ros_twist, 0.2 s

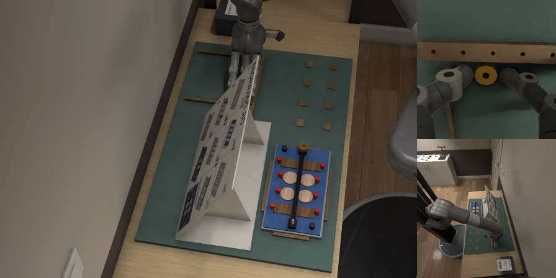R 648 -71 36, 0 -2 -100, -25 97 -2, 32, tips 0 -29 176, 30 125 157, 0 27 178, -30 125 157. Base. Camera 36 1221 1487, 32 -53 -78, -88 -47 -4

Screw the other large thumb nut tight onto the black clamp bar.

twist: {linear: {x: 0.000, y: 0.002, z: -0.001}, angular: {x: 0.00, y: 0.00, z: -0.12}}
gripper: {position: 0.025}
thumb: {thumb_x: 0.000, thumb_y: 0.017, thumb_z: 0.000}
index: {index_x: 0.000, index_y: 0.000, index_z: 0.000}
middle: {middle_x: 0.000, middle_y: -0.015, middle_z: 0.000}
ring: {ring_x: 0.000, ring_y: 0.000, ring_z: 0.000}
cmd_vel: {linear: {x: 0.000, y: 0.000}, angular: {z: 0.00}}
